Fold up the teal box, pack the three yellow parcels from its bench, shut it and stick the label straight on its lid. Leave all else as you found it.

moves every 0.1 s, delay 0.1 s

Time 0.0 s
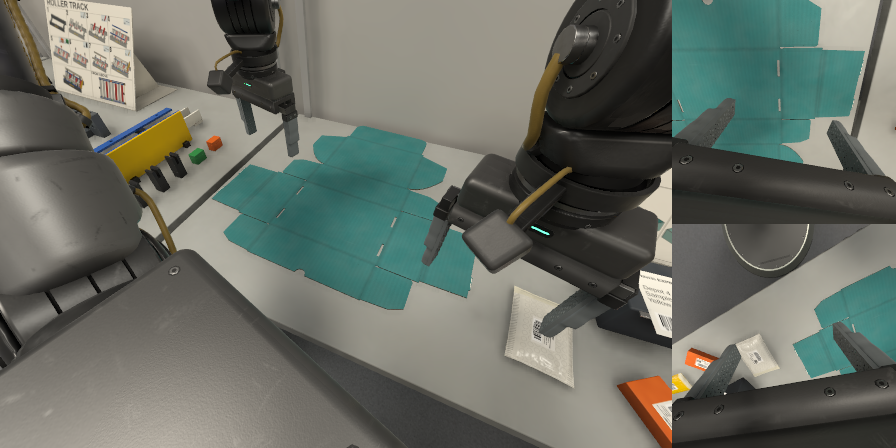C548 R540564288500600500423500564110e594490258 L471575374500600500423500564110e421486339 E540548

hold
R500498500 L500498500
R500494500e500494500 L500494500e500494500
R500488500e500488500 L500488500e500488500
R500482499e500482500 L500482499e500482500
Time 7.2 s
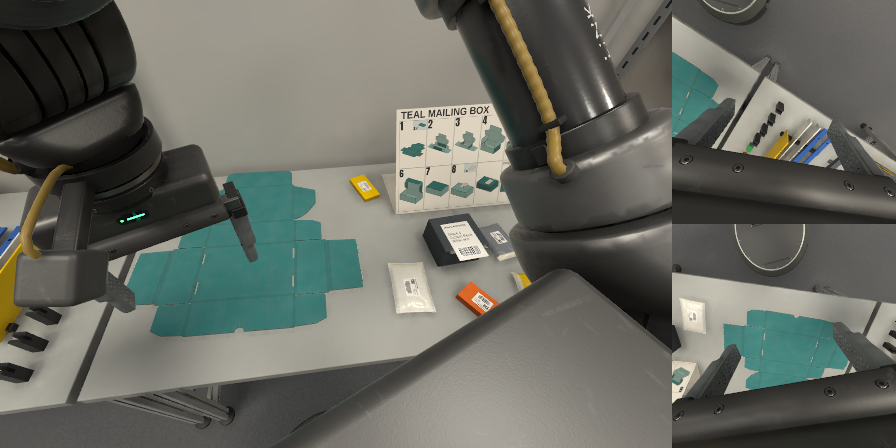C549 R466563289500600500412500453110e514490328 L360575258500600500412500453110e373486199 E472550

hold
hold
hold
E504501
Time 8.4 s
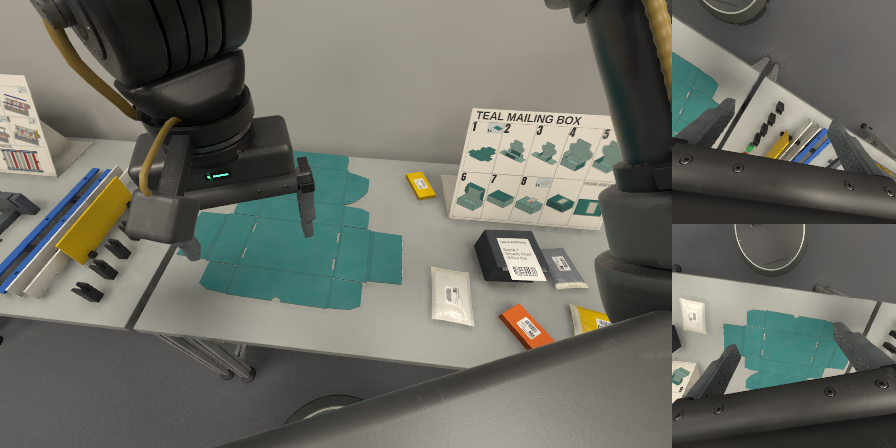C552 R480563297500600500403500475110e536489323 L370574291500600500403500475110e369485231 E486552

hold
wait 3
L498500499501500499500
L495501499502500499500
L491502498503500498500
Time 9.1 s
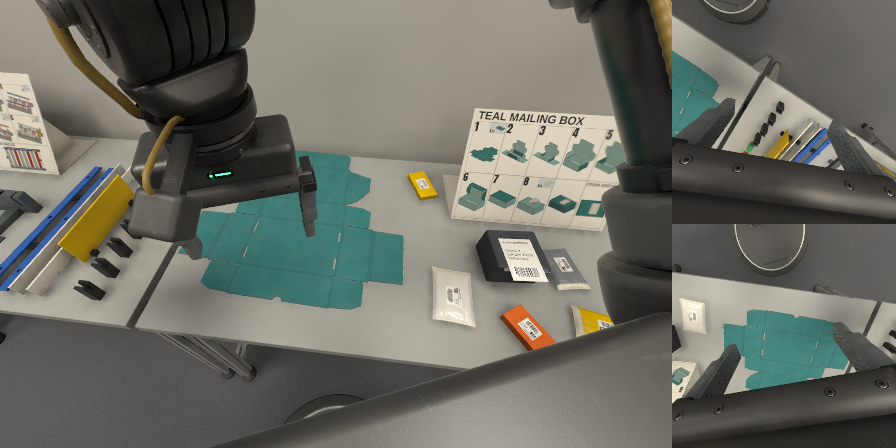C552 R480563297500600500403500475110e536489323 L369574292501600501403501475110e369485230 E486552

L488503497504501497500
L485504496506501496500
L482506495507502495500e487516477
L481510494508502494500
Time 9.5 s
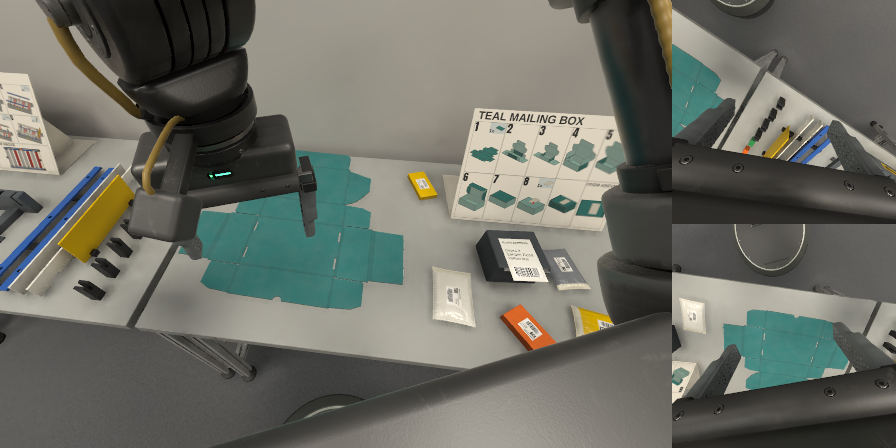C552 R480563297500600500403500475110e537489323 L364576290505600508403507477110e364490224 E486552

L480513494509503494500
L480517495510503493500
L480521496511504493500
L482527498512505493500
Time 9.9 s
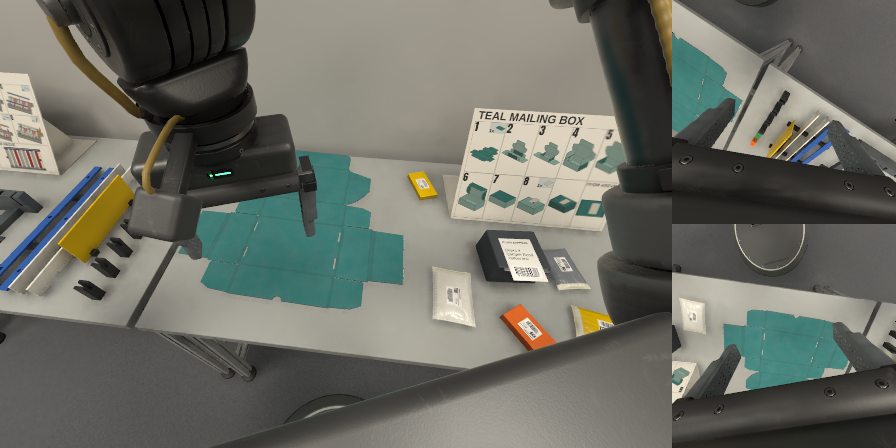C552 R480563297500600500403500475110e537489323 L356582288516596521403520483110e357501213 E486552

L486532501512507493500
L491537504513508493500
L496542509514509494500e485556489
L503547516515511494500e486562496
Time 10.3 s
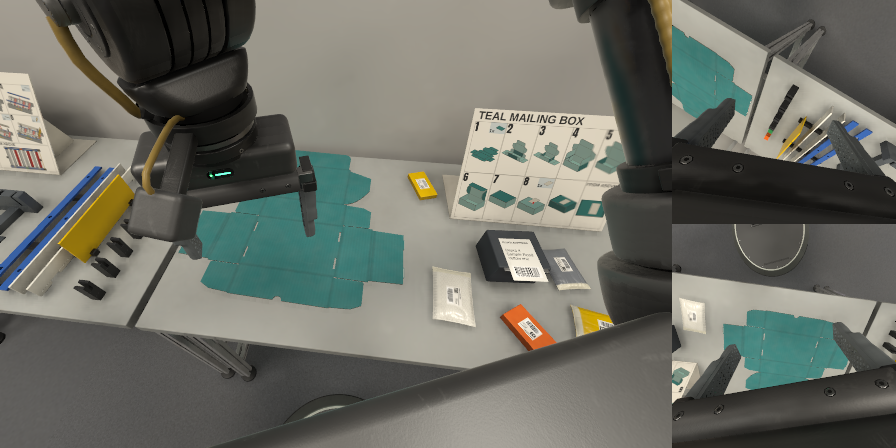C552 R480563297500600500403500475110e537489323 L350596289529589536405532498110e350520205 E486552

L511550522515513494500e488565504
L520551529515515495500e492566513
L529549536515516497500e495563523
L536549543516518499500e499561533
